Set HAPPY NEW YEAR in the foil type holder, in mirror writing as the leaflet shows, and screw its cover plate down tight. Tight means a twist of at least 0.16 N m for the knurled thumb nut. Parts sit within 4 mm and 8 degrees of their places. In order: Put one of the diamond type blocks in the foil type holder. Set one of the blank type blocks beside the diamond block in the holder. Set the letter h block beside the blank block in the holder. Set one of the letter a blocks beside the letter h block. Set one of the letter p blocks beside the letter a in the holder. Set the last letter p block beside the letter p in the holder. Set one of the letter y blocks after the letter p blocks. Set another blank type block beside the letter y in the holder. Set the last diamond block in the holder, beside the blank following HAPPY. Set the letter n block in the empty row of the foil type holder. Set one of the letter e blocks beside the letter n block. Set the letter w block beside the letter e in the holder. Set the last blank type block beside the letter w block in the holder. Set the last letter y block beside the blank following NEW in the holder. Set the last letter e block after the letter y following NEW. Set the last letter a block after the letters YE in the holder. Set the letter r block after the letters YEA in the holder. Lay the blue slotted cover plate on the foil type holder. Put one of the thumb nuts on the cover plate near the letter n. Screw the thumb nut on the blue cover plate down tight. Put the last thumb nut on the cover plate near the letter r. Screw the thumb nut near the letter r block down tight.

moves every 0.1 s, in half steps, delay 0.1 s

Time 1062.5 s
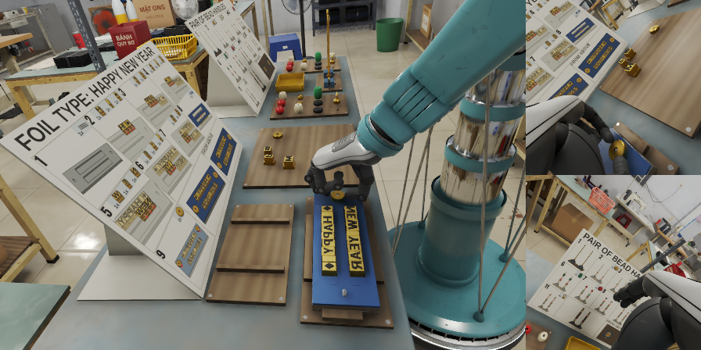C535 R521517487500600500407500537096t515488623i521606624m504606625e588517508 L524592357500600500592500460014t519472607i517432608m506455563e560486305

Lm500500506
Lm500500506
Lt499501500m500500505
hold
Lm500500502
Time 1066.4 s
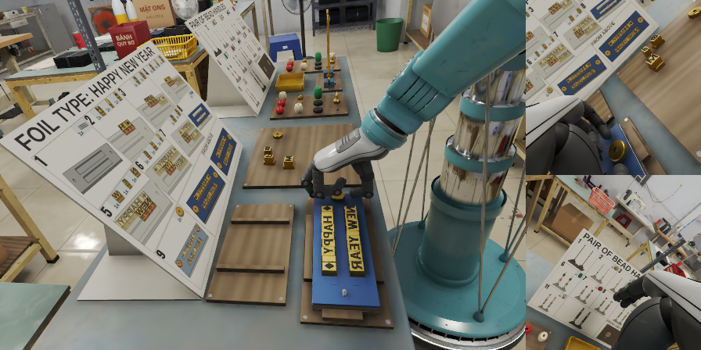C535 R521517487500600500407500537096t515488623i521606624m504606625e588517508 L524592357500600500599500489022t516478606i517428607m506456574e562491306

L499504502t500497499i500504499m500500499
Lt500498500i500500501m499500500
L499502502t500497499i500503499m500500499
Lt500500501i500501501m500500501
Li500502500
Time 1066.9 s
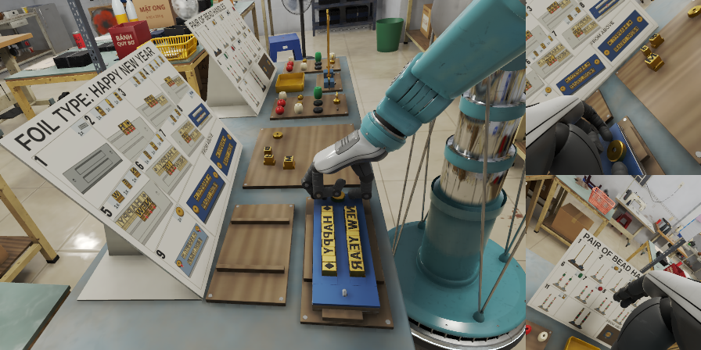C535 R521517487500600500407500537096t515488623i521606624m504606625e588517508 L523593357500600500599500489019t516477606i517430607m506456574e562491307

Lt501496500i501504499m500500498
Lt500499500i500501500m500501500
Lt501496499i501504499m500500499
Lt501499500i500501501m500500501
Lt501496500i500504500
Li500504501m500500501
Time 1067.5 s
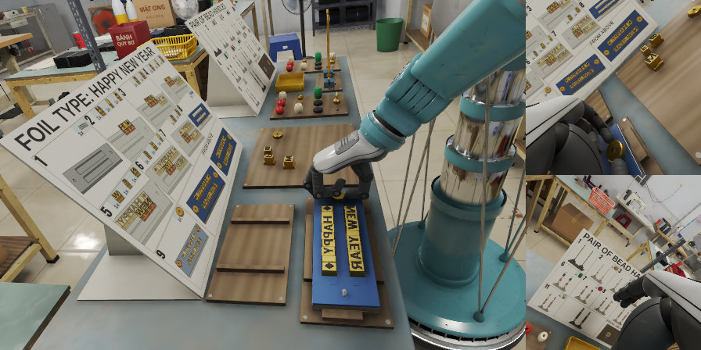C535 R521517487500600500407500537096t515488623i521606624m504606625e588517508 L523593357500600500599500489013t517473606i518435607m506457573e562492307

Lt500496500i500505500
Lt500499499i500502499
Lt500495498i501505497m500500497
Lt501491496i502509495
Lm500500497
Lt501490496i502510495m500500497
Lm500500497
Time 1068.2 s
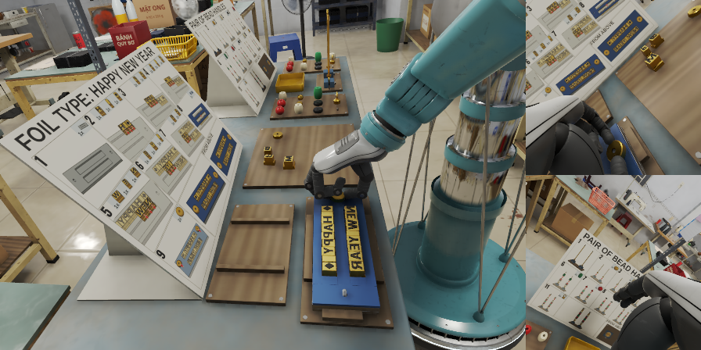C535 R521517487500600500407500537096t515488623i521606624m504606625e588517508 L523593357500600500599500489009t518471606i518437608m506457571e562491307

Lm500500497
Lm500500497
hold
Lm500500497
hold
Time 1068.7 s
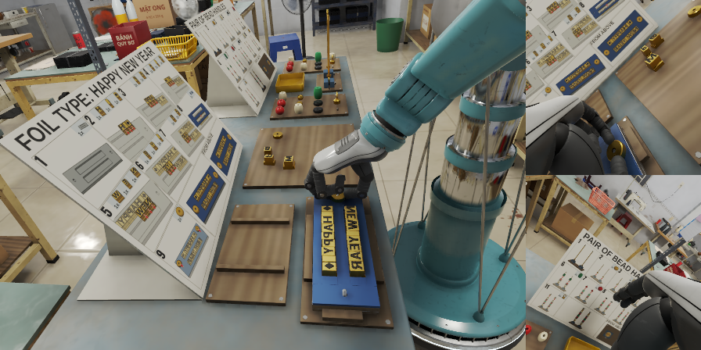C535 R521517487500600500407500537096t515488623i521606624m504606625e588517508 L523593357500600500599500489009t518470606i518436608m506457566e562491307

hold
L499502502499502502500m500499498
L499502502499504502500
L497502500500506500500
L497502500500508500500
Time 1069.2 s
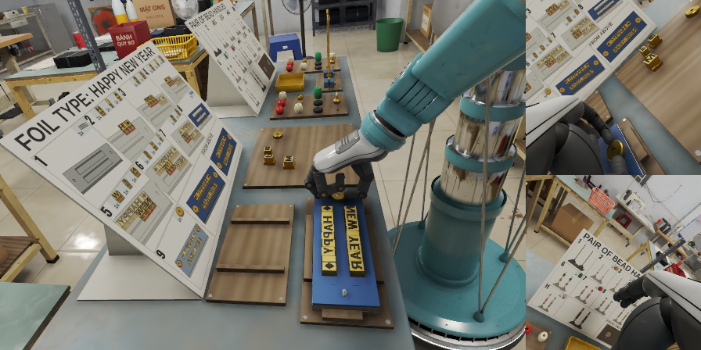C535 R521517487500600500407500537096t515488623i521606624m504606625e588517508 L523593357500600500599500488010t518470606i518436608m506456563e562491307

L498500499500508500500
L498500499500508500500
L497500500500508500500
L499500502500508500500
L499500502500506500500
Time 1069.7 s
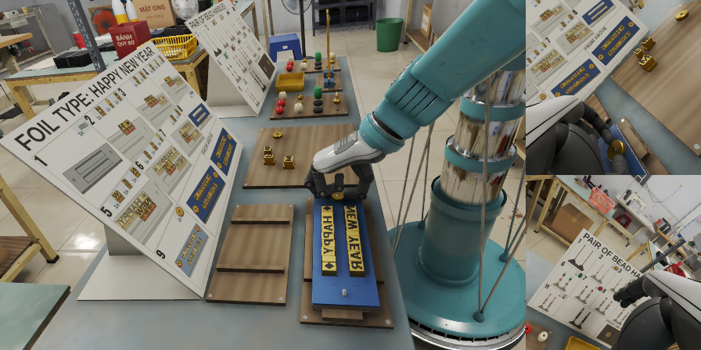C535 R521517487500600500407500537096t515488623i521606624m504606625e588517508 L523593357500600500598500480010t519470606i518437608m506456563e561490306

L499500502500506500500
L500500503500508500500
L500502503500508500500
L500502503500506500500
hold
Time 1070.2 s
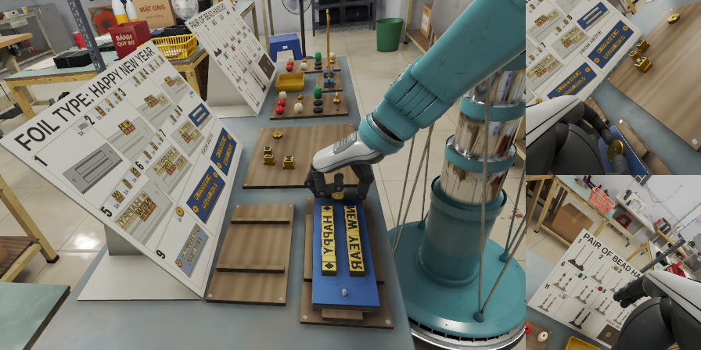C535 R521517487500600500407500537096t515488623i521606624m504606625e588517508 L523593357500600500597500475010t519470606i518437608m506456563e561489306

L500502503500504500500
hold
L500502503500504500500
hold
L500502503500504500500
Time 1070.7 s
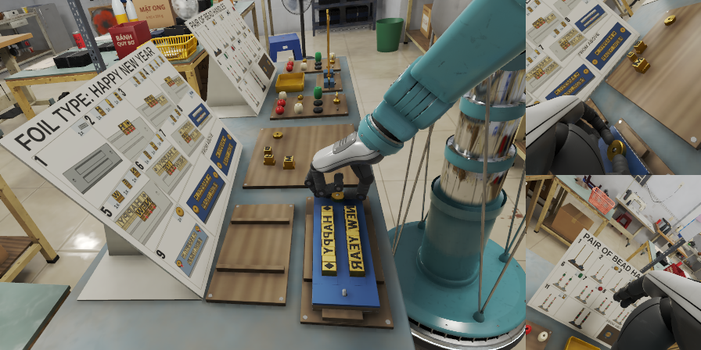C535 R521517487500600500407500537096t515488623i521606624m504606625e588517508 L523593357500600500596500473010t520470606i518437608m506456563e561489306

hold
hold
L502502501500504500500
hold
L502502501500504500500
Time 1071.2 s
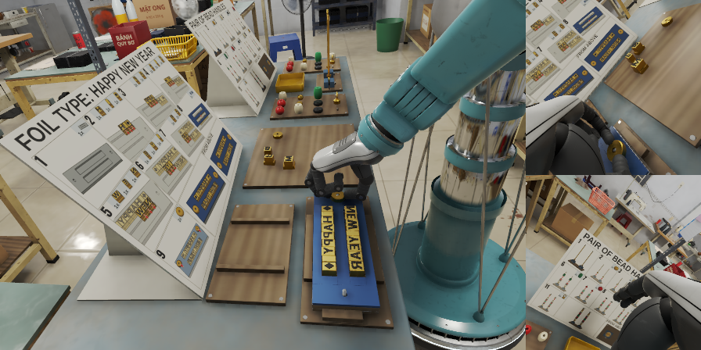C535 R521517487500600500407500537096t515488623i521606624m504606625e588517508 L523593357500600499595500470010t520470606i518437608m506456563e561489306

L502502501500504500500
L502502501500506500500
L500502503500508500500t497490496i502511495m500499500
L500502503500508500500
L500504500500508500500
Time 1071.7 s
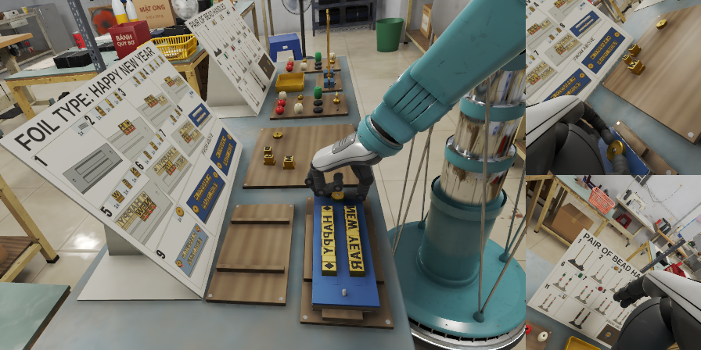C535 R521517487500600500407500537096t515488623i521606624m504606625e588517508 L523593357500600500594500466010t519470606i518436608m506455563e561488306

L500504500500508500500
L500504500500508500500
L500504500500508500500
L500504500500508500500
hold
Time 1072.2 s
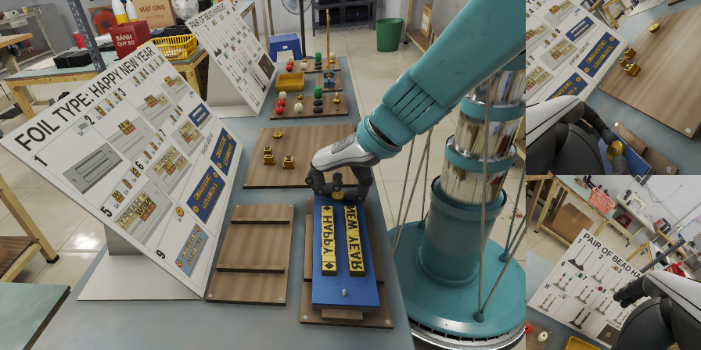C535 R521517487500600500407500537096t515488623i521606624m504606625e588517508 L523593357500600500592500460010t519470607i518437608m506455563e561488306

hold
L500502500500504500500
hold
L500502500500504500500
hold
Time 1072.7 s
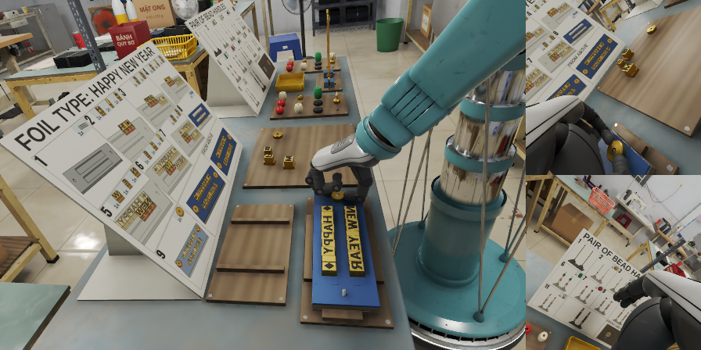C535 R521517487500600500407500537096t515488623i521606624m504606625e588517508 L523593357500600500591500458010t519470607i518437608m506455563e561487305

L500502500500504500500
hold
L500502500500504500500
hold
L500502500500504500500
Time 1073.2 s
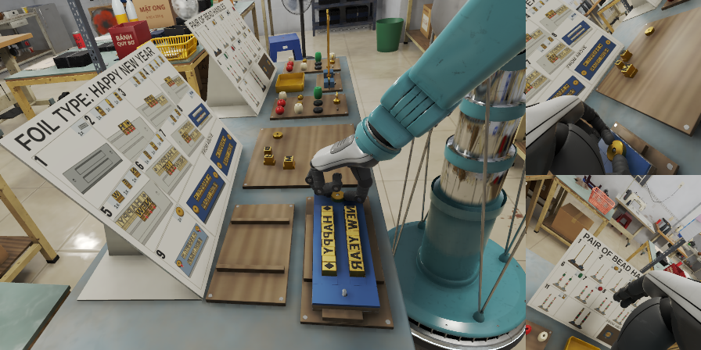C535 R521517487500600500407500537096t515488623i521606624m504606625e588517508 L523593357500600500590500456010t519470607i518437608m506455563e561487305

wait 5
Lt496490495
hold
hold
Lt497489495i503513494
L500500500t498486493i503516492
Lt498485493i503516491
hold
L500502500498504499500
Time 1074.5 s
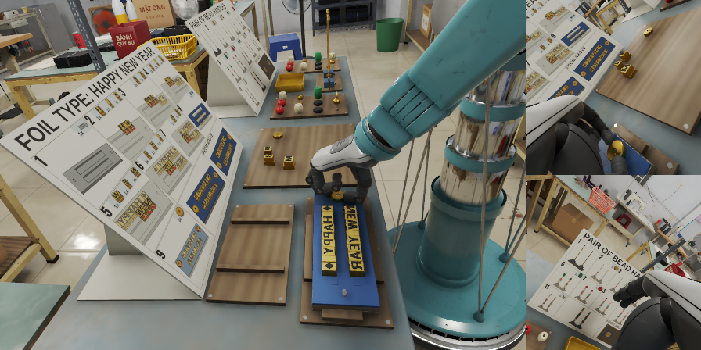C535 R521517487500600500407500537096t515488623i521606624m504606625e588517508 L523593357500600500589500455010t518470607i518437608m506455563e561487305

L500502500498506499500
L503500500500506500500
L503500500500506500500
L502500501500508500500
L502500501500508500500
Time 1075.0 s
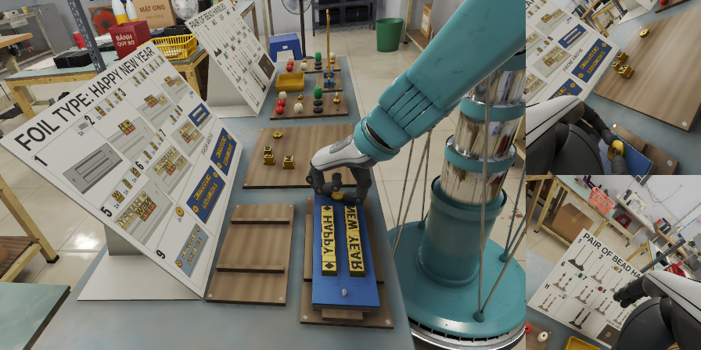C535 R521517487500600500407500537096t515488623i521606624m504606625e588517508 L523593357500600500587500451010t518470607i518437608m506455563e560486305

L502500501500506500500
L502500501500506500500
L502500501500508500500
L502502501500508500500
L502502501500508500500
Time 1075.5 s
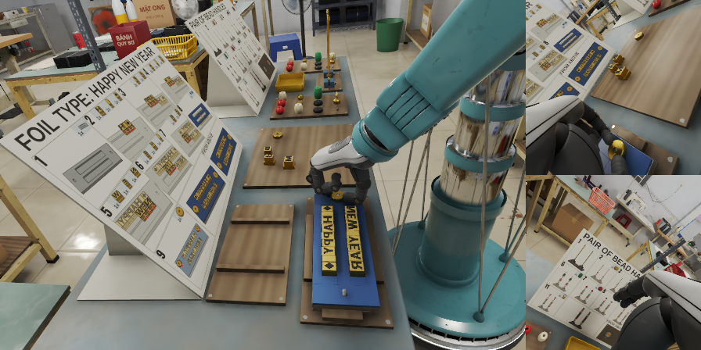C535 R521517487500600500407500537096t515488623i521606624m504606625e588517508 L523593357500600500584500446010t518470607i518437608m506455563e560486305

L502502504500508500500
L502502504500508500500
L503502502
L503502502500506500500
hold
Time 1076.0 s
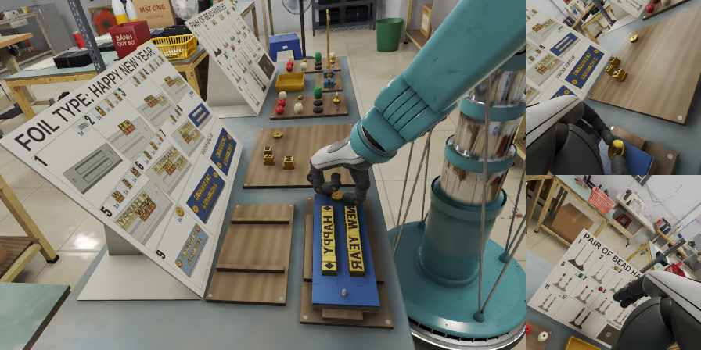C535 R521517487500600500407500537096t515488623i521606624m504606625e588517508 L523593357500600499582500443010t518470607i518437608m506455563e560486305

L503502502500504500500
hold
L503502502500504500500
hold
hold
L500500500500500500500
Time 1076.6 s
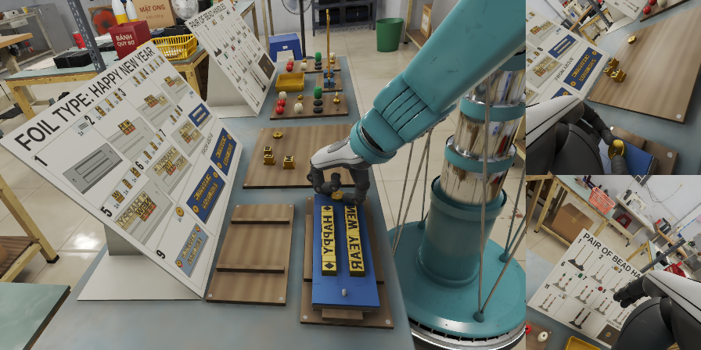C535 R521517487500600500407500537096t515488623i521606624m504606625e588517508 L523593357500600499581500441010t518470607i518437608m506455563e560486305

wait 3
Lt499491496i502510495
Lt500498499i501502499
Lt500501500i500499500
Lt500502500i500498500
Lt499503500i499498500
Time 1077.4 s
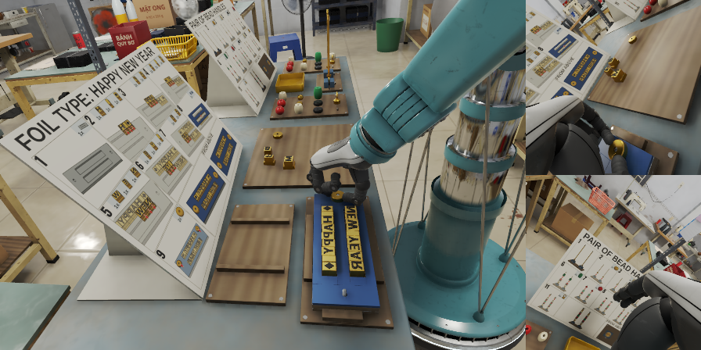C535 R521517487500600500407500537096t515488623i521606624m504606625e588517508 L523593357500600499581500441012t518471607i518435608m506455563e560486305

Lt499503501i499498500
Lt500502500i500498500
Lm500501503
Lt500500499m500501506
L502502501500502500500
L503500502m500500506
L502496501m500500505
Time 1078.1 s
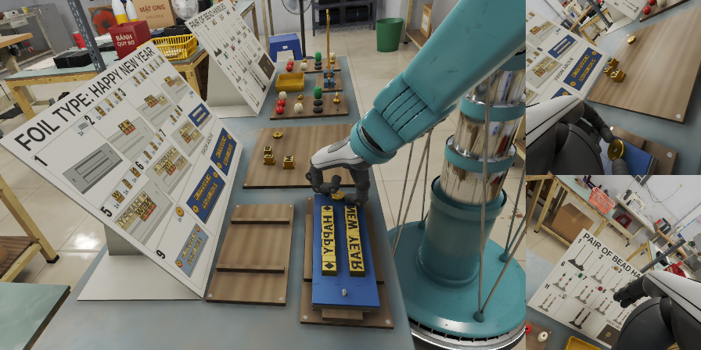C535 R521517487500600500407500537096t515488623i521606624m504606625e588517508 L523593357500600499580500441015t517474606i517433608m506456568e560486305

L501490498m500501505
L500486500
L500484500i500499499
L499482502
L499484502
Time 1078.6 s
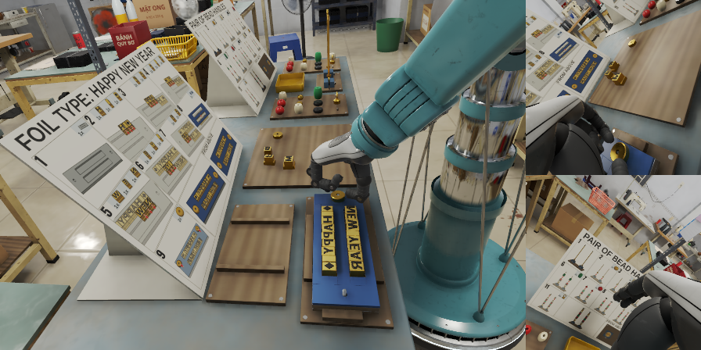C535 R521517487500600500407500537096t515488623i521606624m504606625e588517508 L523591357500600499580500441014t517474606i517433608m506457574e560483305

hold
L500496500
L500498500
L500500500
L499500502t500501500
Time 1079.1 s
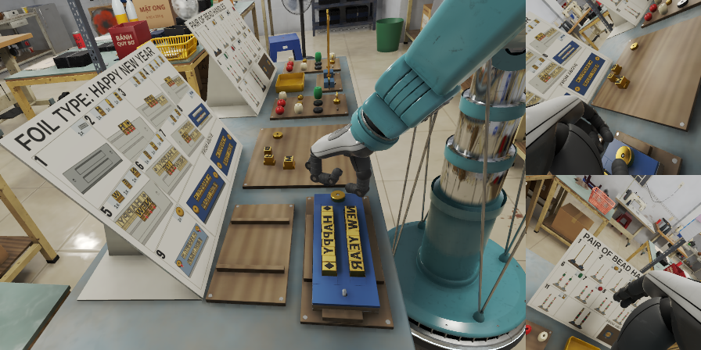C535 R521517487500600500407500537096t515488623i521606624m504606625e588517508 L523588357500600499580500441015t517474606i517432607m506457574e559481304

L496494505
L496490512
L493490520
L488494529
L485494536
